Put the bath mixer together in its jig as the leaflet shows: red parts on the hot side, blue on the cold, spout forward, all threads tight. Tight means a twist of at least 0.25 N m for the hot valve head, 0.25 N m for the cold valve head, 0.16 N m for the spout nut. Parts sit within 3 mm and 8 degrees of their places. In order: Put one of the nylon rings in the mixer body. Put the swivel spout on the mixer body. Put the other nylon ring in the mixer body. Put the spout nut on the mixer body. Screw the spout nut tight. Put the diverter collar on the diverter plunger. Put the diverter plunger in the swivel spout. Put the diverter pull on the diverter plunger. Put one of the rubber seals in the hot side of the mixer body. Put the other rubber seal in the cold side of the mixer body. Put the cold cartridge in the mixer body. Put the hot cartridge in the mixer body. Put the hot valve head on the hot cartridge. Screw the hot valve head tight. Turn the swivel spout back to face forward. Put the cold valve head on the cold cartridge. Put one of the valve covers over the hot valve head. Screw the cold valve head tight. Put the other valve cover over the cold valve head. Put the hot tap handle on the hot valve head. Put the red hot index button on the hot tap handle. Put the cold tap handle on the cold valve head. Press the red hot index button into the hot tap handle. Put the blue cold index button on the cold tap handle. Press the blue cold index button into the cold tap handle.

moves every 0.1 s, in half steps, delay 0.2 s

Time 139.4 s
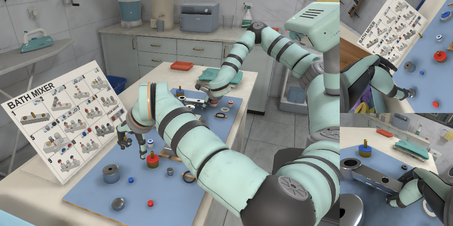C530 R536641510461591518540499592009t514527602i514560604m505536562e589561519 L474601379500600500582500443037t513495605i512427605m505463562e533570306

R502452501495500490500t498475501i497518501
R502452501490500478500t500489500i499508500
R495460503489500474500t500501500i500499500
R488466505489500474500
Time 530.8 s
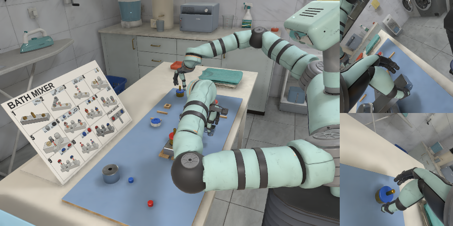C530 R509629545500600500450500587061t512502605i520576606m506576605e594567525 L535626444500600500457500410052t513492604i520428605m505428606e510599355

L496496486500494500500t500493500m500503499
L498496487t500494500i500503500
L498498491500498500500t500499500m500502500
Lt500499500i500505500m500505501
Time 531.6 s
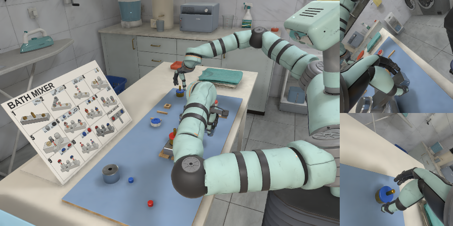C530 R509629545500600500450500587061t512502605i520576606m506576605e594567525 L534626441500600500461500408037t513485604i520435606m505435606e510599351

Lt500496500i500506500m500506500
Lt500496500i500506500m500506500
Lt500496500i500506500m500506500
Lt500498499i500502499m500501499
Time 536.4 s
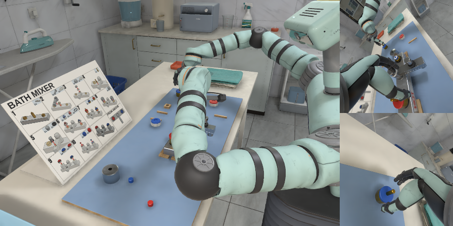C530 R509629545500600500450500587061t512502605i520576606m506576605e594567525 L517610431499600501502501400057t512496604i520426605m506425605e512585338

L452498473500466500500m500499500
L450498473499466502500t500502500i500499500m500498500
L452498473499466502500i500499500
L452498473500466500500i500499500
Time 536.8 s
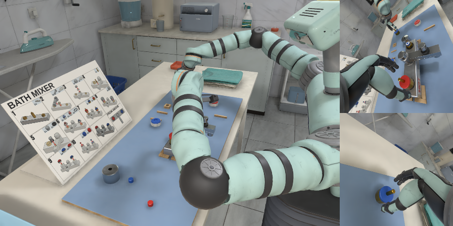C530 R509629545500600500450500587061t512502605i520576606m506576605e594567525 L505610424500600500531501405061t512497604i520424605m506424605e515582330

L450498473500466500500t500501500i500498500m500499500
R502500499t501500500i500499500m500498500 L450498473499466502500t500502500m500498500
R501512498i500501500m500499500 L449500475499466502500
R501526498t501505500i500498500m499497500 L449500475499466502500i500499500
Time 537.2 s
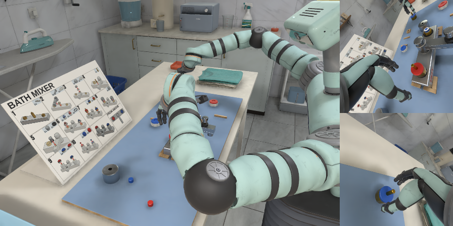C530 R509629545500600500450500587061t512502605i520576606m506576605e594567525 L495611419500600500552500415064t512499604i520422605m506423605e516581327

R501534498t500503500i500497500m500497500 L451500475499466502500t500501500i500499500m500499500
R501532498t500503500m500495500 L453502476500466500500t500502500i500498500m500499500
R501518498t500502500i500497500m500495500 L454500474500466500500m500499500
Rt500503500i500496500m500495500 L454498474499466502500m500498500
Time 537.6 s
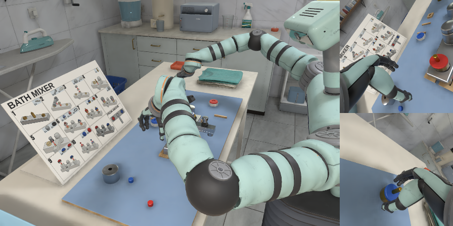C530 R508636545500600500450500587055t513505605i520574606m505573605e593570525 L483612414500600500572500431067t512500604i520421605m506421605e517580326

Rm500495500 L454498474499466502500i500499500
Rt500503500i500496500m500495500 L454500474499466502500t501501500i500498500m500498500
Rt500503500i500496500m500495500 L449500475498466501500
Rt500503500i500496500m500501500 L449498475500466500500t500502500
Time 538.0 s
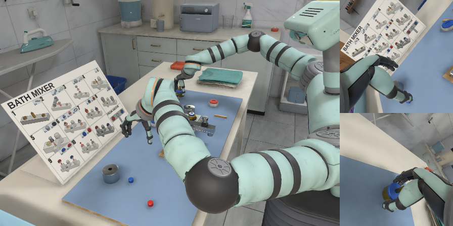C530 R508638545500600500450500587048t513508605i520570606m506567605e593571525 L472612408500600500588500453070t512502604i520419605m506419605e517579326

Rt500503500i500495500m500502500 L453502476499466502500i500499500m500499500
Rt500503500i500495500 L459504477499466502500
Rt500504500i500494500 L466510482499468502500
Rt500505500i500494500 L471516485499470502500
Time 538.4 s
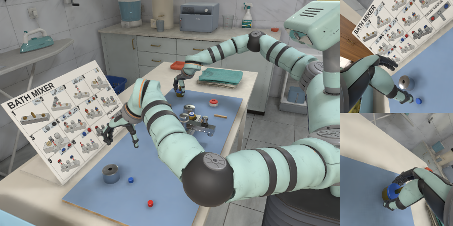C530 R508638545500600500450500587041t513512605i520564606m506567606e593571525 L460613402500600500598500481074t513504604i520417605m506418605e515579330

Rt500501500i500499500 L475520486499470502500
Rt500505499i500496499m500497499 L478522489499470502500
Rt500510498i499494498m500494499 L483522493500470500500
Rt501515497i499491498m500493498 L488524492500472500500
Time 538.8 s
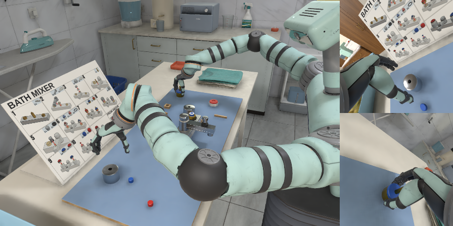C530 R508638545500600500450500587039t513513605i520562606m506567605e593571525 L454618400500600499600500501074t513504604i520417605m506418605e514580333

L493524496499484502500
Rt501513498m500495499 L497524497
Rt501511498 L501524498
L502524499
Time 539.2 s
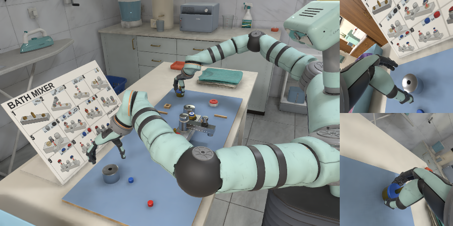C530 R508638545500600500450500587035t513515604i520561605m506564605e593571525 L450624399500600499599500517074t513504604i520417605m506418605e513582337

Rt501512498 L502512499
hold
L502496499
hold
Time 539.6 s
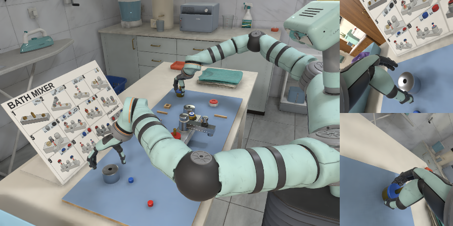C530 R508638545500600500450500587035t513515604i520561605m506564605e593571525 L450628399500600499599500517074t513504604i520417605m506418605e512584337

hold
hold
R504496499
hold
hold
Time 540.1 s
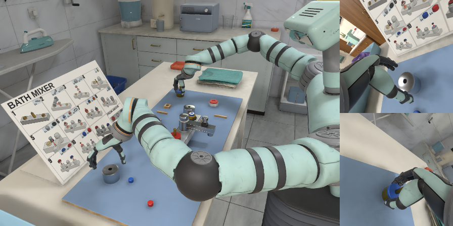C530 R508638545500600500450500587035t513515604i520561605m506564605e593571525 L450628399500600499599500517074t513504604i520417605m506418605e512584337

hold
hold
L504514501t500497500i500503500m500503500
L504530501t500494501
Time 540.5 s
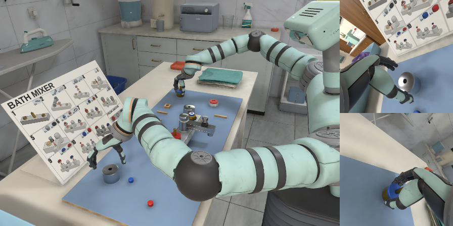C530 R508638545500600500450500587035t513515604i520561605m506564605e593571525 L450628399500600499599500517074t513504604i520417605m506418605e512584337

L504534499t500496500
L504530499t500497500i500502500m500502500
L504518499t500491500i500505500m500505500
Lt500498500i500502500m500501500
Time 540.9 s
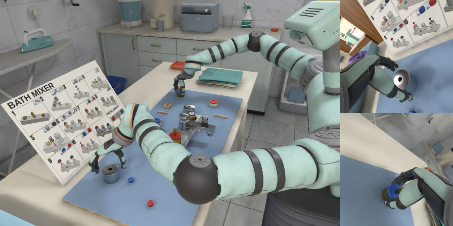C530 R508638545500600500450500587035t513515604i520561605m506564605e593571525 L451634399500600499599500517067t513500605i520420605m506420605e512587337

Lt500501500i500501500m500501500
Lt500498500i500503500m500503500
Lt500495500i500506500m500505500
Lt500495500m500505500
